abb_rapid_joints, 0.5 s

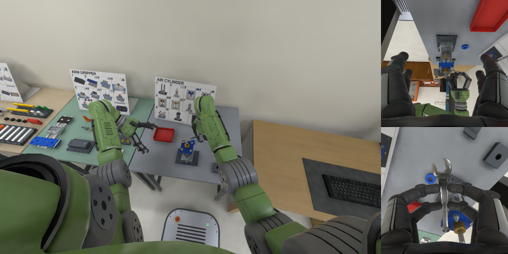R joints -25 9 59 33 138 125 -49, 534 19 145, -2 2 -100, -87 -50 0, 10, tips 18 -14 129, 18 12 131, -18 12 130, -18 -12 130. L joints 34 -12 80 31 142 165 -96, 449 281 201, 0 -65 -76, 100 0 0, 126, tips 18 74 147, 18 -74 147, -18 -74 147, -18 74 147. Torso joints 810. Base. Camera 106 12 827, 58 8 -81, 14 -99 0
T_ROB_R: MoveAbsJ [-24.7,8.7,58.8,32.9,137.7,125.1,-48.9], vmax, fine, tool0;
T_ROB_R: g_MoveTo 9.8;
T_ROB_R: Set_thumb [18.4,-13.6,129.4];
T_ROB_R: Set_index [18.4,12.2,130.5];
T_ROB_R: Set_middle [-18.4,11.9,130.2];
T_ROB_R: Set_ring [-18.4,-12.1,130.1];
T_ROB_L: MoveAbsJ [33.6,-12.1,80.2,31.0,142.2,165.0,-96.5], vmax, fine, tool0;
T_ROB_L: g_MoveTo 126.1;
T_ROB_L: Set_thumb [18.4,74.0,146.6];
T_ROB_L: Set_index [18.4,-74.1,146.5];
T_ROB_L: Set_middle [-18.4,-74.1,146.5];
T_ROB_L: Set_ring [-18.4,74.1,146.5];
Set_torso [810.2];
Set_base [0.0,0.0,0.0];

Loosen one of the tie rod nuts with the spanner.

T_ROB_R: MoveAbsJ [-25.0,10.5,57.7,31.4,138.4,123.6,-51.8], vmax, fine, tool0;
T_ROB_R: g_MoveTo 0.0;
T_ROB_R: Set_thumb [18.4,-7.6,126.4];
T_ROB_R: Set_index [18.4,2.2,124.4];
T_ROB_R: Set_middle [-18.4,2.3,125.3];
T_ROB_R: Set_ring [-18.4,-2.6,125.2];
T_ROB_L: MoveAbsJ [33.6,-12.1,79.9,31.3,142.3,164.9,-96.4], vmax, fine, tool0;
Set_torso [811.4];
Set_base [0.0,-0.2,0.0];
